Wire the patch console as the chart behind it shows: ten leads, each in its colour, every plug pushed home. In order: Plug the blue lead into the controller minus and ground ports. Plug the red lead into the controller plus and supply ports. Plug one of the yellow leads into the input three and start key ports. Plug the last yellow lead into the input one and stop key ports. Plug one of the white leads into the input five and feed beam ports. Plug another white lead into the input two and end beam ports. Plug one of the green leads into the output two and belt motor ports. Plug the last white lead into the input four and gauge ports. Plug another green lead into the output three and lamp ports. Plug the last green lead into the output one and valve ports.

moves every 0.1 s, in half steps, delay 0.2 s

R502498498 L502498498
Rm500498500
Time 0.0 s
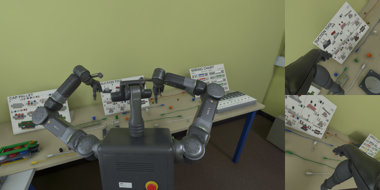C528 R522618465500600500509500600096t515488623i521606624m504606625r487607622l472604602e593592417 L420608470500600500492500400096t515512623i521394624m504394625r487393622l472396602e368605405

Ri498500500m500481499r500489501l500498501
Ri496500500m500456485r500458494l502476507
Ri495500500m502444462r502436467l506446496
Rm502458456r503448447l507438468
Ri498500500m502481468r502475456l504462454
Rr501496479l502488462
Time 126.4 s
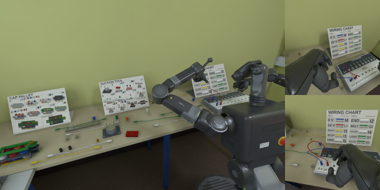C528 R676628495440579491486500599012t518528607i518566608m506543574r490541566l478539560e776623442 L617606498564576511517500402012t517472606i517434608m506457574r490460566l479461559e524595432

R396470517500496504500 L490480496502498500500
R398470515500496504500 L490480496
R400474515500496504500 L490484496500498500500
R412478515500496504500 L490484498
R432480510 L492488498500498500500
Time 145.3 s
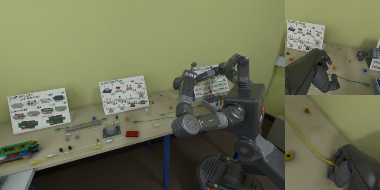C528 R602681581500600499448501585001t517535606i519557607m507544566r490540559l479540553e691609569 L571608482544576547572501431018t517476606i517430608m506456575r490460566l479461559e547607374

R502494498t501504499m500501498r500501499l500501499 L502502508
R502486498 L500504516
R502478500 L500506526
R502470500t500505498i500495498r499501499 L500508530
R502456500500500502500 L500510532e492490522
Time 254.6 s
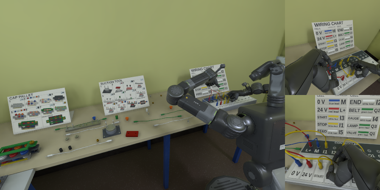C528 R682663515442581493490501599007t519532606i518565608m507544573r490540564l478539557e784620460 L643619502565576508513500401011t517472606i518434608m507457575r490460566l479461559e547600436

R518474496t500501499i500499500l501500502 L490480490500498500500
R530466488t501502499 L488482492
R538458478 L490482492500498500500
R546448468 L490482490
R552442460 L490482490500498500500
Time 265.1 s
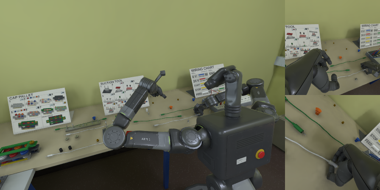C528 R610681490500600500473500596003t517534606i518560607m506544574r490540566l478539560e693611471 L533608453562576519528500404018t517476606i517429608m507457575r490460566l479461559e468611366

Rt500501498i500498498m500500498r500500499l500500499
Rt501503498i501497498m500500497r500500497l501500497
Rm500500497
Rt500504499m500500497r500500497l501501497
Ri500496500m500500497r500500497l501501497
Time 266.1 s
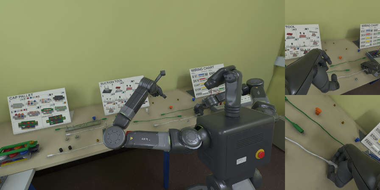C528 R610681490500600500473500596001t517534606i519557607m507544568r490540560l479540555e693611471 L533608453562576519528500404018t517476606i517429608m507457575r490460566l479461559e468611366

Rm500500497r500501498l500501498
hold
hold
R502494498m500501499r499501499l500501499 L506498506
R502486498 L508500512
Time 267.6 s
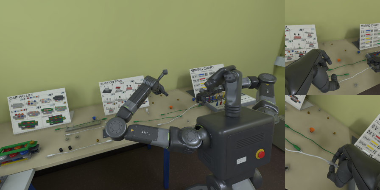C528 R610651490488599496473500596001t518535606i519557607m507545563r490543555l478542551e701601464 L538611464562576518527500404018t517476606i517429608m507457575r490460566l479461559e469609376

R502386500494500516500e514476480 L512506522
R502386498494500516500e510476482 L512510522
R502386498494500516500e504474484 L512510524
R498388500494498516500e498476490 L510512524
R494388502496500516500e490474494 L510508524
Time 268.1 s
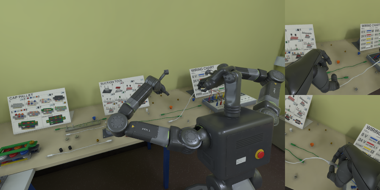C528 R609622490474596492473501596001t518535606i519557607m507545563r490543555l478542551e705594458 L541613471562576518527500404018t517476606i517429608m507457575r490460566l479461559e470607382

R488388502496500518500e482470496 L510508522
R482392504494500518500 L512510522
R476390506494500518500 L512508522
R470396508496500516500 L510510522
R462398508496500516500 L510510524
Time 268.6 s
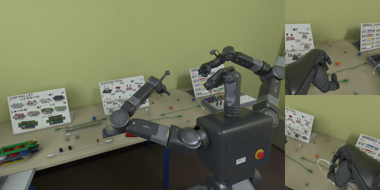C528 R605592491459590487473501596001t518535606i519557607m507545563r490543555l478542551e702586456 L544616478562576518527500404018t517476606i517429608m507457575r490460566l479461559e471607388

R456400510496500516500e444456502 L512510524
R452402512496500516500 L510508522
R452402512496502518500 L508506518
R452406512496502518500 L510506514
R458416510498500516500 L520506512500498502500
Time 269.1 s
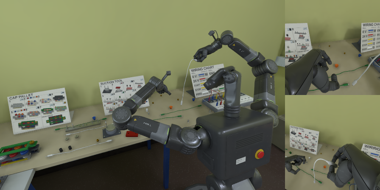C528 R594566495447583484472501596001t518535606i519557608m507545563r490543555l478542551e688576458 L546619484562576518527500404018t517476606i517429608m507457575r490460566l479461559e473606394

R468436506498500512500 L532506510498500506500
R484464502 L546510512498500508500
L556512516498500508500
R504498500 L562514518498500508500e530476550
L560514516498500508500
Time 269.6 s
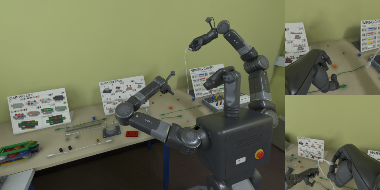C528 R585550497439577482472501596001t518535606i519557608m507545563r490543555l478542551e673568457 L554622488559579517527500404018t517476606i517429608m507457575r490460566l479461559e476605401

L550510514498500508500
L538508510498500506500
L522504504
hold
hold
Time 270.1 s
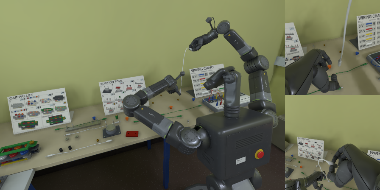C528 R585550497439577482473500596001t518535606i519557608m507545563r490543555l478542551e673568457 L566626492554583515527500404018t517476606i517429608m507457575r490460566l479461559e484600412

hold
hold
hold
L500498498
hold
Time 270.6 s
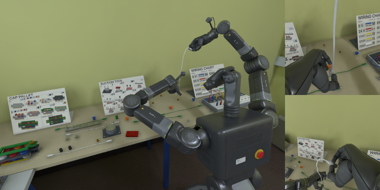C528 R585550497439577482473500596001t518535606i519557608m507545563r490543555l478542551e673568457 L567626492554583515527500404018t517476606i517429608m507457575r490460566l479461559e485600413

hold
hold
hold
hold
hold
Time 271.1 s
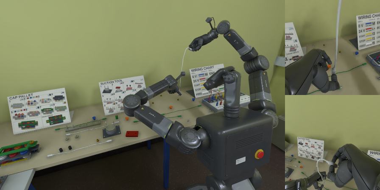C528 R585550497439577482473500596001t518535606i519557608m507545563r490543555l478542551e673569457 L567626492554583515527500404018t517476606i517429608m507457575r490460566l479461559e485600413

hold
hold
hold
hold
hold
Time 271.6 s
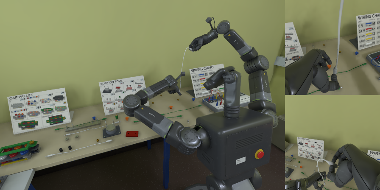C528 R585550497439577482473500596001t518535606i519557608m507545563r490543555l478542551e673569457 L567626492554583515527500404018t517476606i517429608m507457575r490460566l479461559e485600413

hold
hold
hold
hold
hold
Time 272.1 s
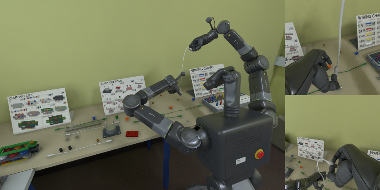C528 R585550497439577482473500596001t518535606i519557608m507545563r490543555l478542551e673569457 L567626492554583515527500404018t517476606i517429608m507457575r490460566l479461559e485600413

hold
hold
hold
hold
hold
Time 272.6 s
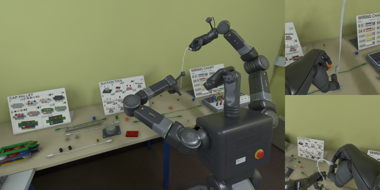C528 R585550497439577482473500596001t518535606i519557608m507545563r490543555l478542551e673569457 L567626492554583515527500404018t517476606i517429608m507457575r490460566l479461559e485600413

hold
hold
hold
hold
hold
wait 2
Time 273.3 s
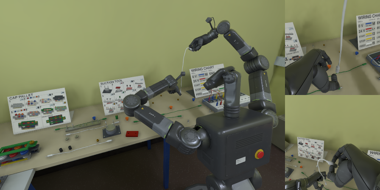C528 R585550497439577482473500596001t518535606i519557608m507545563r490543555l478542551e673569457 L567626492554583515527500404018t517476606i517429608m507457575r490460566l479461559e485600413

hold
hold
hold
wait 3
L504498498504498502500
L510498498
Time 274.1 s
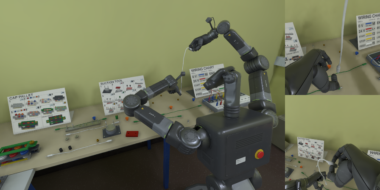C528 R585550497439577482473500596001t518535606i519557608m507545563r490543555l478542551e673569457 L567626492554583515527500404018t517476606i517429608m507457575r490460566l479461559e485600413

L514500498504500502500
L514500500504500502500
L514500500
L514498502
L510496500
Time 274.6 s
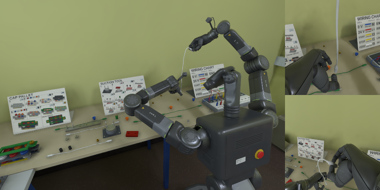C528 R585550497439577482473500596001t518535606i519557608m507545563r490543555l478542551e673569457 L569626492553583518528503404018t517476606i517429608m507457575r490460566l479461559e486600414

hold
hold
L500498498
hold
hold
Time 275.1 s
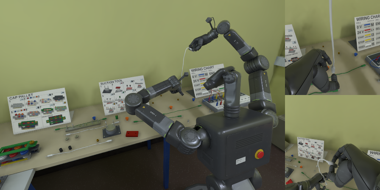C528 R585550497439577482473500596001t518535606i519557608m507545563r490543555l478542551e673569457 L571626492553583518528503404018t517476606i517429608m507457575r490460566l479461559e487599416

L504498500t500497500i500503500
L508498500t501495500i501505500
Li501505500
Li501505500
Li500505500
L500498498t500499500i500505500
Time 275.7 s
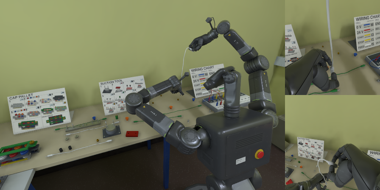C528 R585550497439577482473500596001t518535606i519557608m507545563r490543555l478542551e673569457 L572626492553583518528503404011t517472606i518434608m507457575r490460566l479461559e487599416

Lt500498500i500505500
Lt500497500i501505500
Lt500496500i501505500
Lt500496500i501505500
Lt500496500i500505500
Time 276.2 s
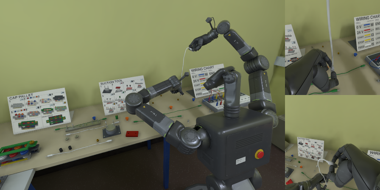C528 R585550497439577482473500596001t518535606i519557608m507545563r490543555l478542551e673569457 L572626493553583518528503404005t517469607i518442608m507457575r490460566l479461559e487599416

Lt500499499i500502499m500500499
Lt501497497i501504496m500500497r500500498l500500498
Lt501494496i501506495r500500497l501500497
Li501506496m500500497
Lt500494497i501508496m500500497r500500497l501499497
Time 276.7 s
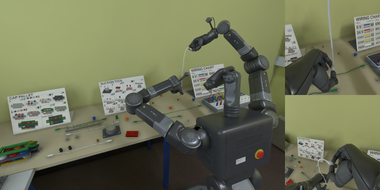C528 R585550497439577482473500596001t518535606i519557608m507545563r490543555l478542551e673569457 L572626492553583518528503404001t518467606i519444608m507457572r490460564l479461558e487599416

Lm500500497r500500497
Lm500500497l500500498
Lm500500497r500500497l500500498
hold
Lm500500497r500499497l500499498
hold
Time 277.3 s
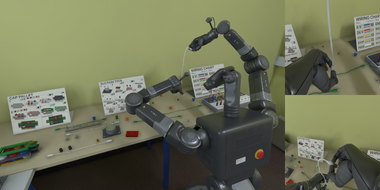C528 R585550497439577482473500596001t518535606i519557608m507545563r490543555l478542551e673569457 L572626492553583518528503404001t518466606i518444608m507457567r490460560l479460554e487599416

R502510498 L496486496
R504532498 L486466494t500495497i502507496m500499498r499499498l500499498
R506558498e542528512 L474442492498500498500i501507497e494478478
R508580500e554538514 L466422488i501506497
R510590498 L462410486t500496498m500499499r500498499
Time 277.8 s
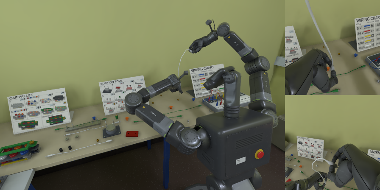C528 R586554497439577482473500596001t518535606i519557608m507545563r490543555l478542551e675570458 L569622492553583518528503404001t518466606i519444608m507456564r490458557l478459551e487598415

R510594498 L462410486498500498500
R506594498 L464408488498500500500r500499500
R502592498498500502500 L470404490498500502500
R494592496498500504500 L480402492496500506500t499496498
R488592492498500506500e526538508 L488400494496500510500e536446506
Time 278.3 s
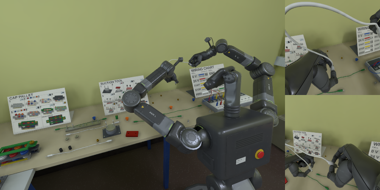C528 R587579497438577482473500596001t518535606i519557608m507545563r490543555l478542551e689581462 L559599489554583517528501404002t518466607i518444608m507455563r490457556l478458551e486592409

R480592490498500506500e520534508 L498398496494500516500e552436512
R472590488498500508500e510534512 L506398498494500518500e566432518
R466586486498500510500e500534516 L514402502494500520500e578432521
R462584486496500510500e494532518 L516400504494500522500e594430521
R462576486496500510500e490528518 L518408504494500522500e598436517
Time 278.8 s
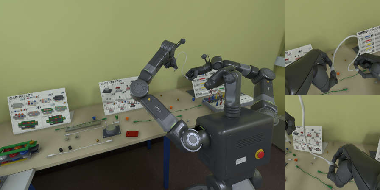C528 R582603495434572481473500596001t518535606i519557608m507545563r490543555l478542551e695592464 L558573489544589512528500404002t517466607i518444608m507455563r490457556l478458551e497577411

R468564488498500508500 L516424502496500518500e590452513
R478538490500500506500 L510448500498500510500e564470508
R490518494 L502476498
hold
hold
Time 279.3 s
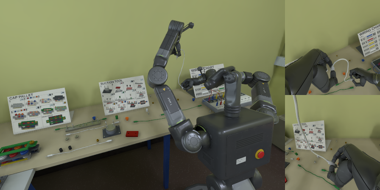C528 R574620493429567480473500596001t518535606i519557608m507545563r490543555l478542551e693599468 L561555490530595508527500404002t517466607i518444608m507455563r490457556l478458551e519563414

hold
hold
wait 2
R498496498
hold
hold
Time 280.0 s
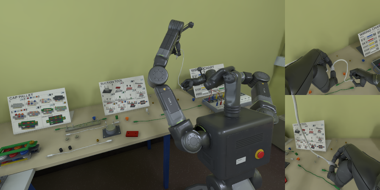C528 R574620493429567480473500596001t518535606i519557608m507545563r490543555l478542551e693599468 L561555490530595509527500404002t517466607i518444608m507455563r490457556l478458551e520563414

R500498496
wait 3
Rt501504499i501495498
Rt501503499i501496498
Rt500501499i500498499
Rt500500499i500501500
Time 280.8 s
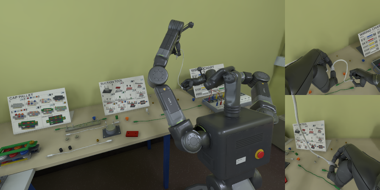C528 R574619493429567480473500596001t518535606i519557608m507545563r490543555l478542551e693599468 L561555490530595509527500404002t517466607i518444608m507455563r490457556l478458551e520563414

Rt500499500i500502500
Rt500498500i500502500
Rt500497501i500502500
Rt499495500i499505500m500500501
Rt499491501i498511500m500499505r500499502l500499501
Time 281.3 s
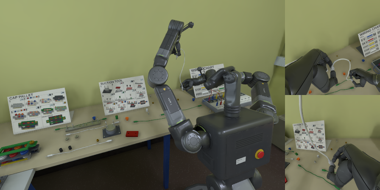C528 R574620493429567480473500596004t518533606i519559608m507545563r490543555l478542551e693599468 L561555490530595509527500404002t517466607i518444608m507455563r490457556l478458551e520563414

Rm500498507r500498506l501498505
Rt499495500m500498508r500498504l500498504
Rm500500506r500499507l501499506
Rt500500499i500501500
Rm500501502r500499505l501499504
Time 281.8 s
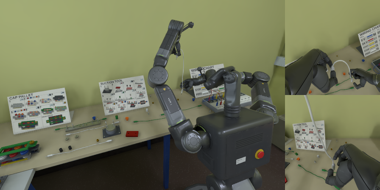C528 R574620493429567480473500596018t517523607i517570608m507543570r490541560l478540554e693599468 L561555490530595509527500404002t517466607i518444608m507455563r490457556l478458551e520563414

Rr500500502l500500502
Rr500500501
R502500498
R504506500
R506514500
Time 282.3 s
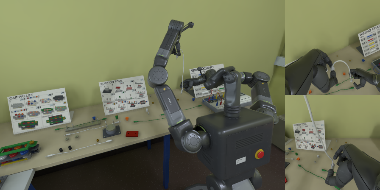C528 R574620493429567480473500596019t517523606i517571608m507544574r490540565l479539559e693599468 L561555490530595509527500404002t517466607i518444608m507455563r490457556l478458551e520563414

R508520502500500498500m500500501
R508526502
R508528500502500498500
R506520500
hold
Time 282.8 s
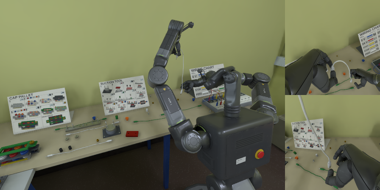C528 R575624494429568480473501596019t517523606i517571608m507544574r490540566l478539559e694601468 L561555490530595509527500404002t517466607i518444608m507455563r490457556l478458551e520563414

hold
hold
R494496498496500498500
R490494498492498498500
R486494496492498498500
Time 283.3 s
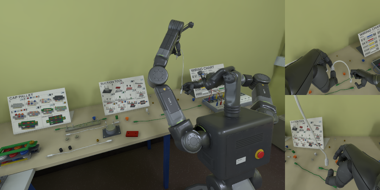C528 R576627494430568479473501596019t517523606i517571608m507544574r490540566l478539559e694602469 L561555490530595509527500404002t517466607i518444608m507455563r490457556l478458551e520563414

R486496496
R486494494498500500500
R486494492
R490494494
hold
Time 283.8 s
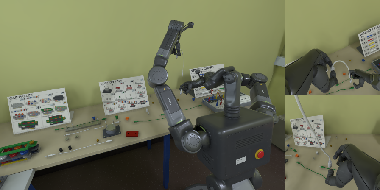C528 R573626494431568476472506596019t517523606i517571608m507544574r490540566l478539559e692601470 L561555490530595509527500404002t517466607i518444608m507455563r490457556l478458551e520563414

hold
hold
R496498496t501505500i501495500
R494498496
Ri500495500
R498496498t500502500i500495500
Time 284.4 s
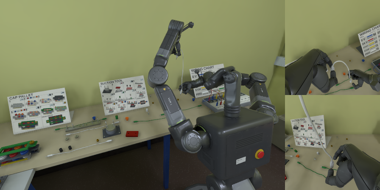C528 R572626493431568476472505596016t517525606i517568608m507544574r490540566l478539559e690601470 L561555490530595509527500404002t517466607i518444608m507455563r490457556l478458551e520563414

Ri501495500
Rt500501500i501495500 Lt501497498
Rt500503500i501495500
Rt500504500i500495500
Rt500504500i500495500
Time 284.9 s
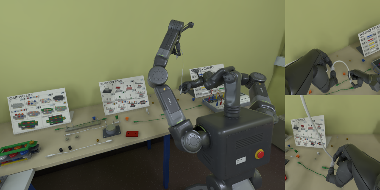C528 R571625493431568476472505596008t518529606i518561608m507544574r490540566l478539559e690601471 L561555490530595509527500404002t517466607i518444608m507455563r490457556l478458551e520563414

Rt500504500i500495500
Rt500500499i500499500
R502498496t500501499i500497498m500500499 L498502496
R516494494502500498500t500504497i501495496m500500497r500500497l500500497e514492492 L494522488502500494500
R530490490504500496500l501500497 L488548478506500486500
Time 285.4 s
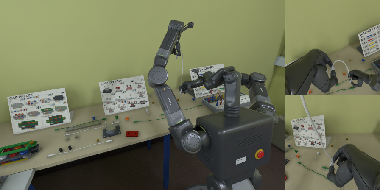C528 R571625493431568476472505596003t517532607i518556609m507544574r490540566l478539559e690601471 L561555490530595509527500404002t518466607i518444608m507455563r490457556l478458551e520563414

R538486488504500494500t501505498i501494497m500500497r500500497 L480576468508500478500
R538486488504500494500m500500497r500500497l501501498 L480594462508500474500
R538486488504500494500m500500497l501501498 L488602462508500474500e398576463
R538486486504500494500t500504498m500500497r500500497l500500498 L500604466508500476500e416572461
R534482478506500494500m500500497r500500497l500500498 L516604468506500478500e434568468
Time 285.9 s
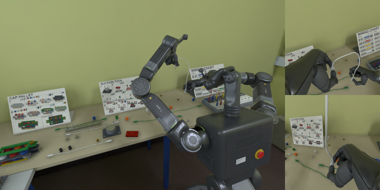C528 R580623491433571478472504596001t518534606i518556608m507544570r490540561l479540556e696599467 L558572484545588514528501404002t518466607i518444608m507455563r490457556l478458551e499574409

R528480472506500494500 L526602472504502480500e450560476
R520478468506500492500i501494497m500500497r500501497l500501498 L526584478504502484500
R514480468504500492500 L520564484504500488500
R508486476m500500497l500501498 L512536490502500492500
L504512496
